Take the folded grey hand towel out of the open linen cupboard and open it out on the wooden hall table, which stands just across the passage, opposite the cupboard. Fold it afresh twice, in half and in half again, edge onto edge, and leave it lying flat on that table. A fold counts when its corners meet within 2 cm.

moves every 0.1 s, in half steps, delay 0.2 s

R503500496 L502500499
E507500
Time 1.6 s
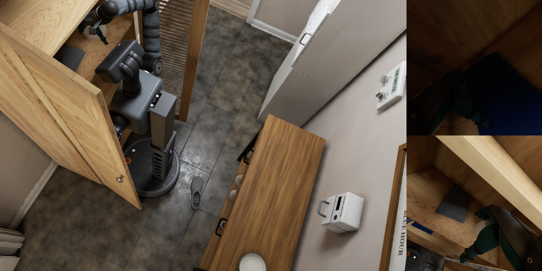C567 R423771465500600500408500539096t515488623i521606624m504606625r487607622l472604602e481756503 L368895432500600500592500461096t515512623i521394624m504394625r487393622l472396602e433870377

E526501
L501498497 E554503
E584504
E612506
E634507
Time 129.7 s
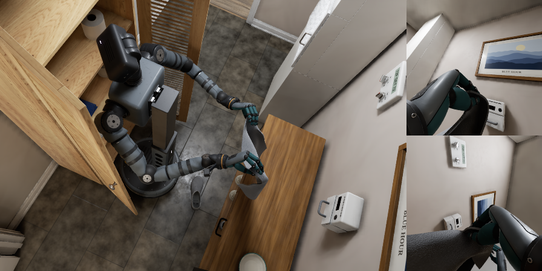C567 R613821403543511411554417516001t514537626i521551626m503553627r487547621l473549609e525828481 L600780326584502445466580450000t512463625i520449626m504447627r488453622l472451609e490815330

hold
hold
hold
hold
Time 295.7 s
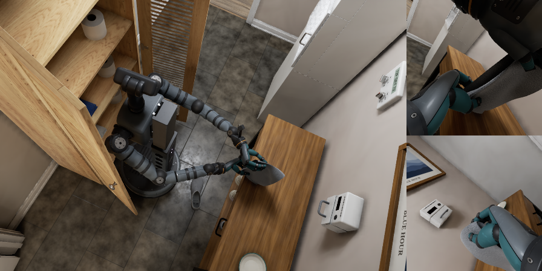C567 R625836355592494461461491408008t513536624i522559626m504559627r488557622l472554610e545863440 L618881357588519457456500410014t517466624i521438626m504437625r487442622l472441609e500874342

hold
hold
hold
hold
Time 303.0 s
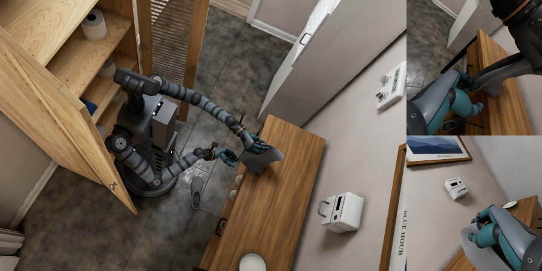C567 R633848382596517479485466407008t514535624i522558625m504558626r488556622l472553609e543872457 L601890372582526449463457418038t515480624i521427625m504427625r487426622l472424609e496878340

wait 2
L480490483514504498500
L466480467528510495500
L474482452532514494500
L492488442531514492500
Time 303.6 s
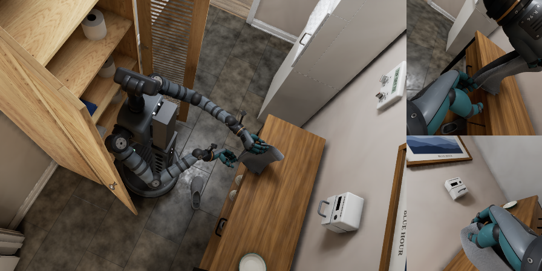C567 R633849382596517479485466407008t514535624i522558625m504558626r488556622l472553609e544872457 L597888368581530449459466415038t515480624i521427625m504427625r487426622l472424609e492879337

L509494438530514490500
L523496440529512491500
L526498445525512488500e501506508
L527498453523512486500e503510516
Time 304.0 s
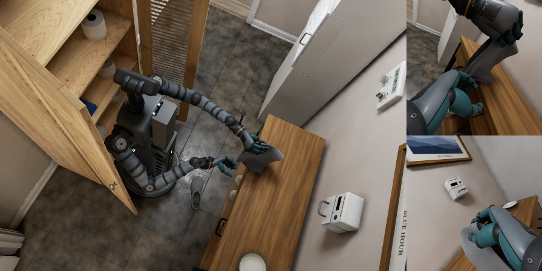C567 R633848382596517479485466407008t514535624i522558625m504558626r488556622l472553609e544872457 L599886355577537449449489415038t515480624i521427625m504427625r487426622l472424609e488881334

L515500474514506491500
hold
hold
hold
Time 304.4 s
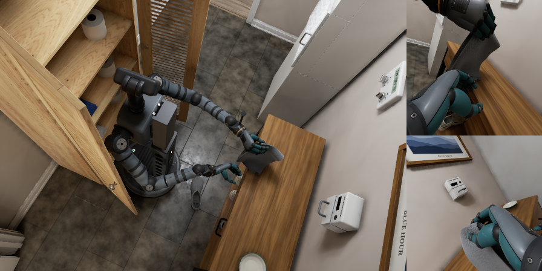C567 R633848382596517479485466407008t514535624i522558625m504558626r488556622l472553609e544872457 L603886349577538449444502417038t515480624i521427625m504427625r487426622l472424609e488882335

hold
hold
L499500503
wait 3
L481498531490498501500
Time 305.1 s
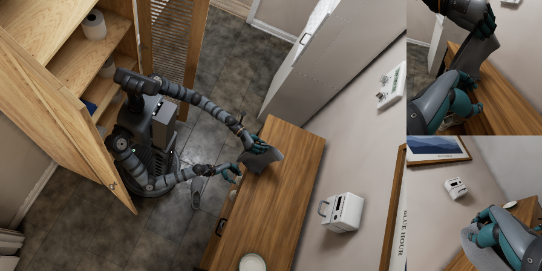C567 R633848382596517479485466407008t514535624i522558625m504558626r488556622l472553609e543872457 L603886349577538449444501417038t515480624i521427625m504427625r487426622l472424609e488882336

L465500562478496503500
L458502577472494505500
L458506579472492503500
L469506579473488500500
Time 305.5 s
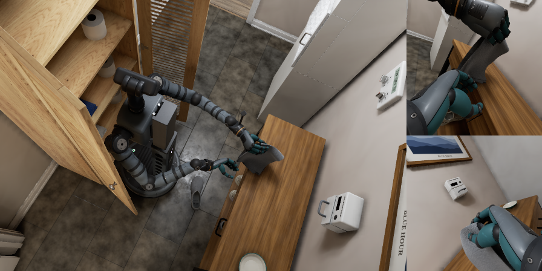C567 R633848382596517479485466407008t514535624i522558625m504558626r488556622l472553609e543872457 L597886360578533446447489416038t515480624i521427625m504427625r487426622l472424609e487885338

L484506579477484499500e510508524
L502504577480478498500e521498525
L515504573485476499500
L512500544491486499500
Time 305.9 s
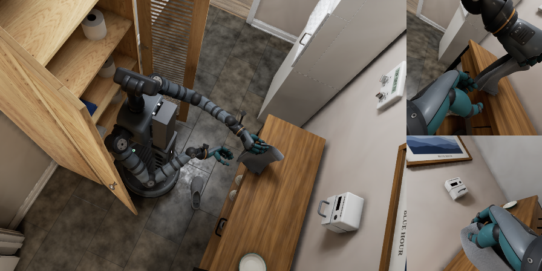C567 R633848382596517479485466407008t514535624i522558625m504558626r488556622l472553609e544872457 L594888378584523451457473414038t515480624i521427625m504427625r487426622l472424609e489887343

L502500514
hold
hold
hold
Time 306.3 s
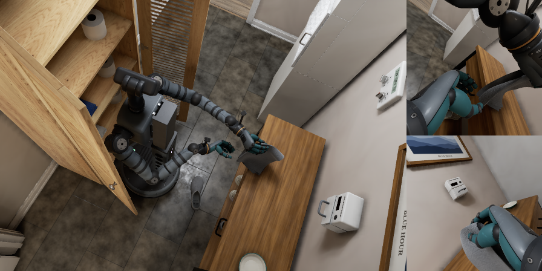C567 R633848382596517479485466407008t514535624i522558625m504558626r488556622l472553609e544872457 L596888384587520456463470412038t515480624i521427625m504427625r487426622l472424609e491886345

hold
L497500497
hold
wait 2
L522508516500494500500r500503500l500503500
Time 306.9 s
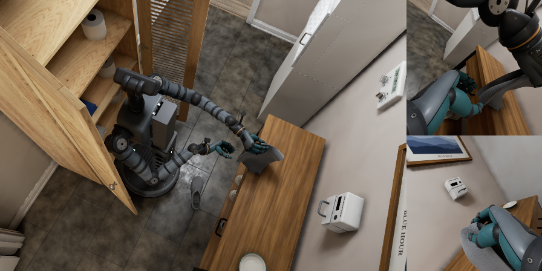C567 R633848382596517479485466407008t514535624i522558625m504558626r488556622l472553609e543872457 L596888383587520456463470412038t515480624i521427625m504427625r487426622l472424609e491885345

L547518529500490500500t500496499i500501500m500502499
R497498499 L550514519t500498500m500503500
L540508506i499500500m500501500
L521502500t500496500i500502500m500501500r500501500
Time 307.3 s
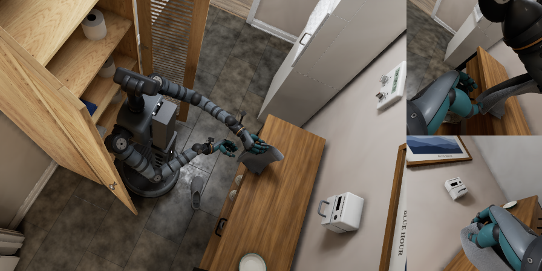C567 R633849382596517479486466407008t514535624i522558625m504558626r488556622l472553609e544872457 L604891387589520459466470411034t515477624i521428625m504428625r487429622l472427609e497882349

Lt500501500i500500501
Lt500497500i500501500m500502500
Lt500501500i500501500m500501500
L500498500t500498500
L513500500503498501500t500501500i500501500
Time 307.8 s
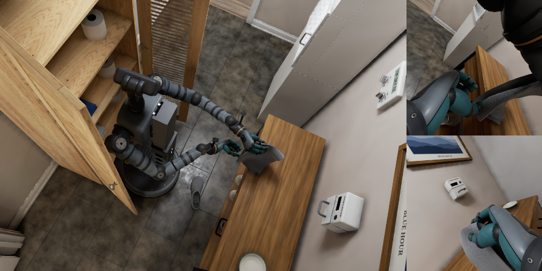C567 R633848382596517479485466407008t514535624i522558625m504558626r488556622l472553609e544872457 L607891387589520460466470411032t515476624i521428625m504430625r487430622l472427609e499881350

L523500501i500501500
L525500494500498500500
L522500491
L521500487
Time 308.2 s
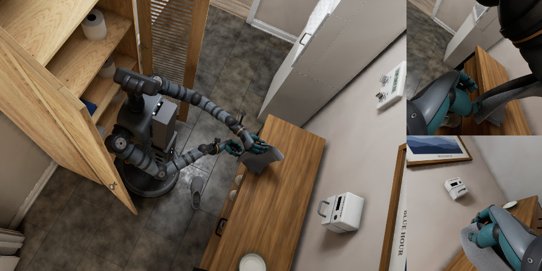C567 R633848382596517479485466407008t514535624i522558625m504558626r488556622l472553609e544872457 L612891387590521461468470410031t515476624i521430625m504430625r487430622l472427609e502877352

L520498485
L518498484
L514498485
L507498489
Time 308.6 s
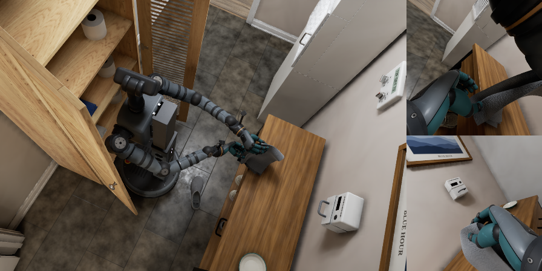C567 R633848382596517479485466407008t514535624i522558625m504558626r488556622l472553609e544872457 L617891385590521461468470410031t515476624i521430625m504430625r487430622l472427609e505873353

hold
hold
hold
hold
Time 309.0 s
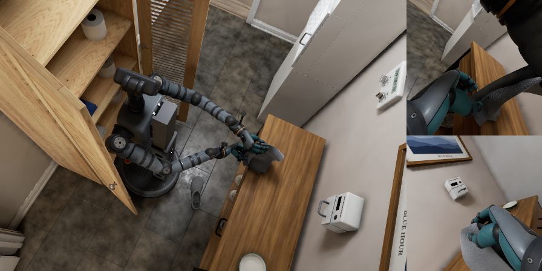C567 R633848382596517479485466407008t514535624i522558625m504558626r488556622l472553609e544872457 L619891383590521461468470410031t515476624i521430625m504430625r487430622l472427609e506872353

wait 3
L468496504501492502500
L442494508499484504500t500502500i500498500m500498500r500498500l500498500e469514445
L434492503500478506500e470498432
L437488495499474509500t500503500i500497500m500496500r500496500l500497500e477476428
L446488484497470509500t500503500i500497500e479460429
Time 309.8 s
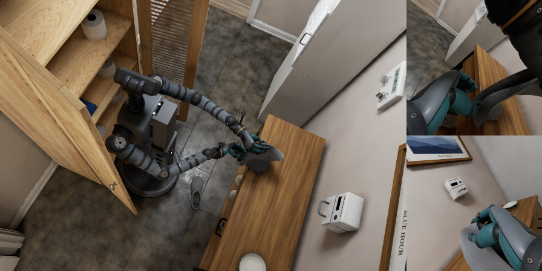C567 R633848382596517479485466407008t514535624i522558625m504558626r488556622l472553609e544872457 L611891384592523468476470408033t515477624i521429625m504429625r487429622l472426609e501873343

L456486474497468509500r500497500l500498500e482452437
L465482465497470509500t500502500i500498500m500498500l500498500e483464453
L474478464497472509500e484480470
L483484480499480504500
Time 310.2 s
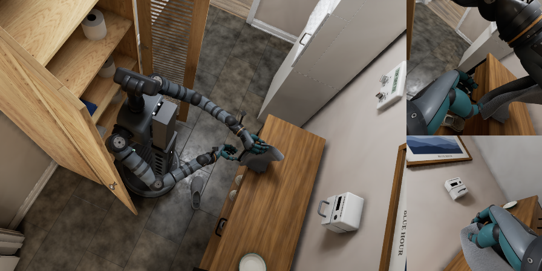C567 R633848382596517479485466407008t514535624i522558625m504558626r488556622l472553609e544872457 L601888381595530488499467406039t515480624i521426625m504426625r487425622l472424609e496865329

L492492494
L498498501
hold
hold
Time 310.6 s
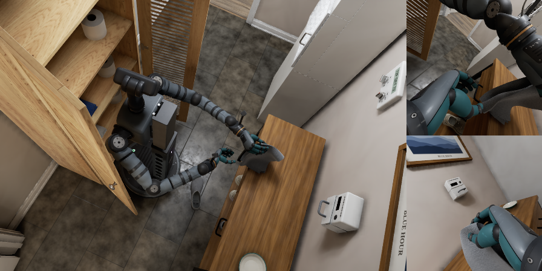C567 R633848382596517479485466407008t514535624i522558625m504558626r488556622l472553609e544872457 L598886377594533499511466406041t515481624i521425625m504425625r487425622l472423609e494864327

hold
L510510492499498498500e507514517
L524518484497496499500e512526532
L530518482498496501500e519524540
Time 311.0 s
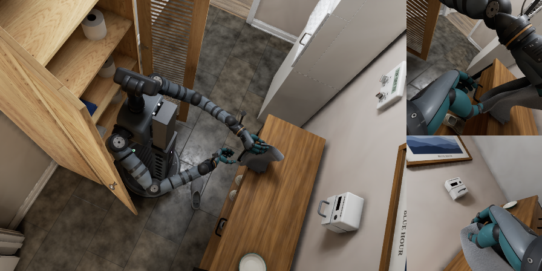C567 R633848382596517479485466407008t514535624i522558625m504558626r488556622l472553609e544872457 L599887377595532500511466407041t515481624i521425625m504425625r487425622l472423609e495865328

L527510485500496500500e521514537
L515506493e514508525
hold
hold
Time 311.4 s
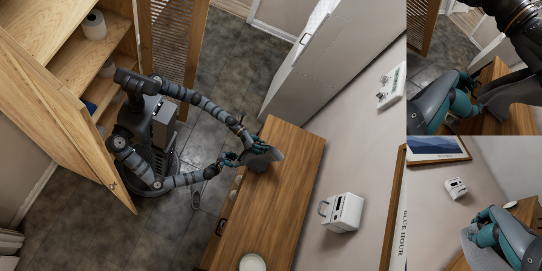C567 R633849382596517479485466407008t514535624i522558625m504558626r488556622l472553609e544872457 L605890374595532502514466407041t515481624i521425625m504425625r487425622l472423609e498869335

hold
hold
L503498495500498500500t500498500i500502500m500502500r500503500l500502500
L508498491502496499500t500497500i500501500m500501500r500505500l500505500
L510498491t501492500i500503500m500502500l500505500
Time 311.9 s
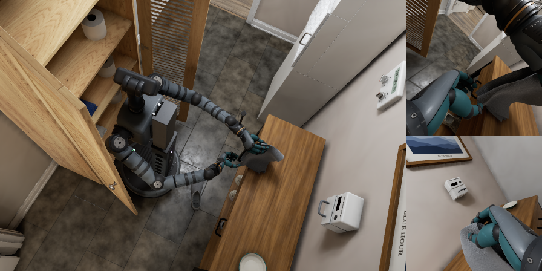C567 R633848382596517479485466407008t514535624i522558625m504558626r488556622l472553609e544872457 L605890374595532502514465407041t515481624i521425625m504425625r487425622l472423609e499869335

L510498492t500496500i500504500m500504500r500504500
L514498491t500497500i500504500m500505500r500504500l500505500
L514498491t499497500i500504500m500505500r500505500l500505500
L515498493i500504500m500505500r500505500l500505500
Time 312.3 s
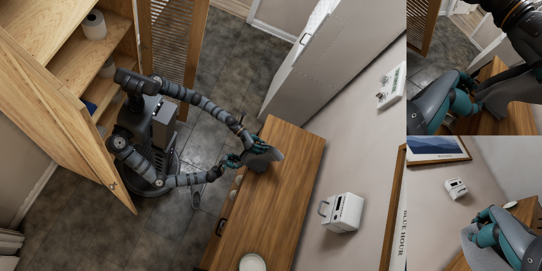C567 R633848382596517479485466407008t514535624i522558625m504558626r488556622l472553609e544872457 L609890371595532504515466407032t515475624i521429625m504428625r487430622l472428609e501868339

L516498497t500497500i500504500m500505500r500505500l500505500
L515498499500502500500t500497500i500504500m500505500r500505500l500505500
L509500503500504500500t500494500i500507500m500505500r500506500l500505500
L504500507500506500500t500496500i500504500m500505500r500505500l500505500
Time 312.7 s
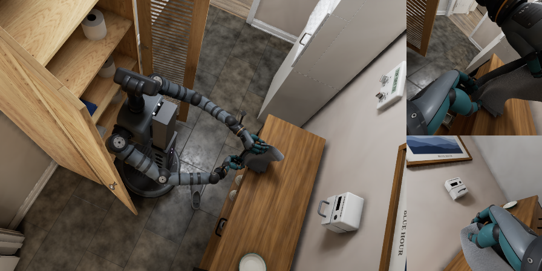C567 R633848382596517479485466407008t514535624i522558625m504558626r488556622l472553609e544872457 L613890370595532504515466407024t515472624i521434625m504434625r487436622l472434609e505865344

L502500508500506500500t500496500i500505500m500505500r500506500l500505500
L498500507500504500500t500496500i500505500m500505500r500506500l500505500
L497500505500504500500m500505500r500506500l500505500
Lt500496500i500505500m500505500r500506500l500505500
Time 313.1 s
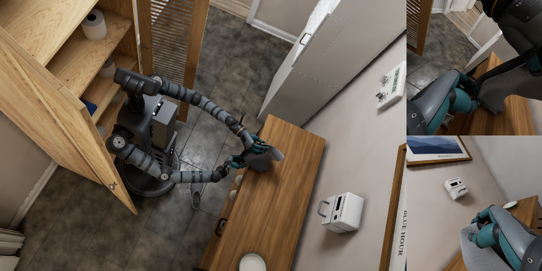C567 R633848382596517479485466407008t514535624i522558625m504558626r488556622l472553609e544872457 L615890371595532501512466407013t515468624i521439625m504440625r487443622l472440609e506865345

Lt500496500i500506500m500505500r500506500l500506500
Lt500495500i500506500m500505500r500506500l500506500
Lt500495500i500507500m500506500l500505500
Lt500493499i500508498m500506499
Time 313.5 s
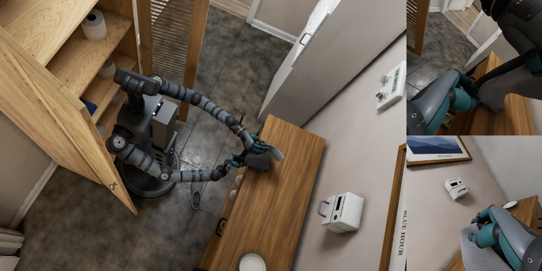C567 R633848382596517479485466407008t514535624i522558625m504558626r488556622l472553609e544872457 L615890372595532499511466406004t515465625i521445626m504446626r487451622l472448609e506865345

Lt500497499i500508498m500507499
Lt501489497i499507498m500504498
Lt502482495i499509497m500505497
Lt502477493i498510496m500505496
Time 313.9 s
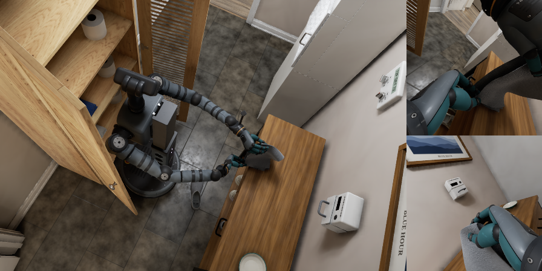C567 R633848382596517479485466407008t514535624i522558625m504558626r488556622l472553609e544872457 L615890372595532499511466406003t515467626i522449626m504449627r487453622l472451609e506865345

hold
Lm501506497
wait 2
R497500503498500501500 L496498501498502501500
R502506520494494506500 L496498506494504500500
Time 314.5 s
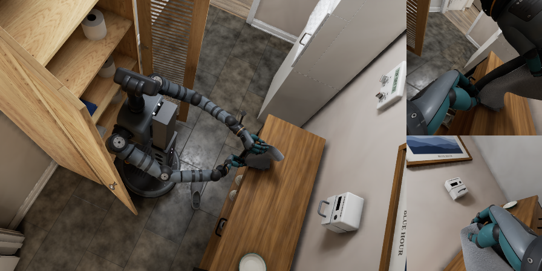C567 R633848382596517479485466407008t514535624i522558625m504558626r488556622l472553609e544872457 L615890372595532499511466406002t514465626i520447626m504448626r487453622l472451609e506865345

R509514539487486513500 L496496508489504497500
R510520545485482513500 L497496509488504495500
R513522546483482512500 L497496511488506495500
R512524542482484514500 L497498511486506496500e502502508
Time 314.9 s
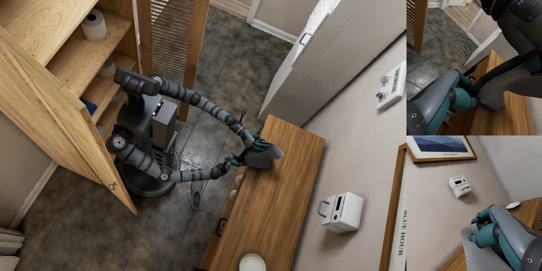C567 R635851388596522484494459409008t515535625i522558625m504558626r488556622l472553609e542875459 L615890373595531495508461408002t514465626i520447626m504448626r487453622l472451609e505865344

R512524542480486517500 L497498511484504497500e504502511
R512526542476486516500 L499498515484502497500e506500513
R512530542474486517500 L501496515482502497500e507500515
R511532541475486519500 L501498515482502497500e507500517
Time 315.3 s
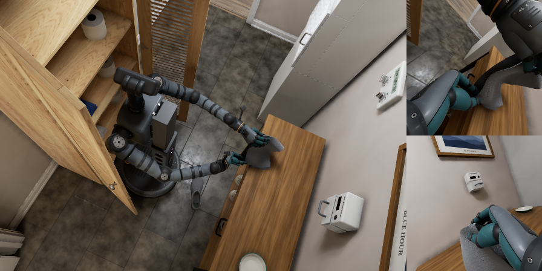C567 R638857398595531491510447416008t516534625i522558625m504557625r488556622l472553609e541876463 L616890375595528488504451413002t514465626i520447626m504448626r487453622l472451609e506865345

R510530537476486518500 L500496513484502497500e507498515
R505518522 L498496507e504498511
R500504506494498502500 L496498501497502499500
R496500499498498501500m500495498
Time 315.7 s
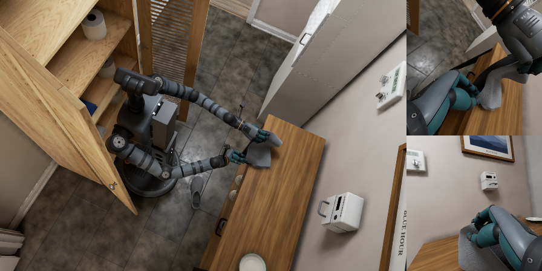C567 R641864406591542494525435428008t517534625i522557625m504557625r488555621l472553609e540877465 L617889378596524484502440420002t514465626i520447626m504448626r487453622l472451609e507865347

L496500499
R497498499
hold
hold
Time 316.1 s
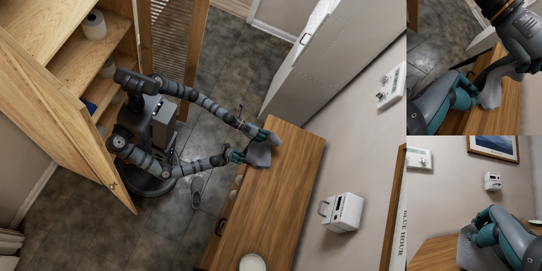C567 R641865407591542495526435429008t517534625i522557625m504557625r488555621l472553609e540878465 L617889378596524483501440420002t514465626i520447626m504448626r487453622l472451609e507865347

hold
hold
hold
hold
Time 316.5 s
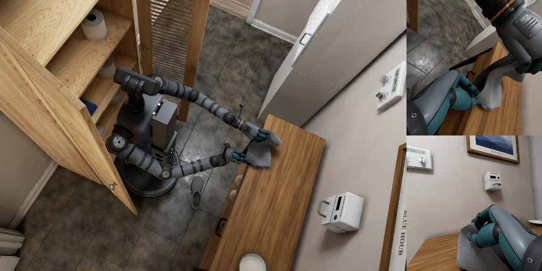C567 R641864407591542495526435429008t517534625i522557625m504557625r488555621l472553609e540878465 L617889378596524483501440420002t514465626i520447626m504448626r487453622l472451609e507865347

hold
R503510516489496506500 L496498499494500500500
R511524534477490512500 L496498499489500497500
R513534540473486515500 L494498502489498497500
R511536534473486515500 L494500502487498498500
R509534527473486513500 L494500500486500496500e502504506
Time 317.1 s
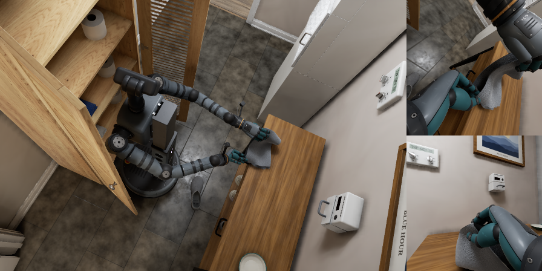C567 R643868412588547494534429438008t518534625i522557625m504556625r488555621l472553609e539878466 L617889378596522482501436423002t513465626i520448626m504448626r487453622l472451609e507864347

R506536525473486513500 L494500500486500496500
R505538522473486515500 L496502499487502498500
R505540522474484517500 L496500499485502499500
R506542517474484517500 L494502500484502497500
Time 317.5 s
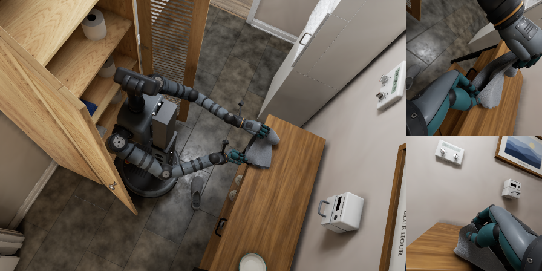C567 R645877418583555492547423458008t519534625i522557625m504556625r488555621l472553609e538879465 L616889378596518481500428430003t513465626i520447626m504448626r487453622l472451609e507865347

R504544513473486515500 L496502499484502497500e501506510
R502546512475486512500 L495504497483502499500
R501544510478486511500 L493502498483502499500
R499528504486492509500
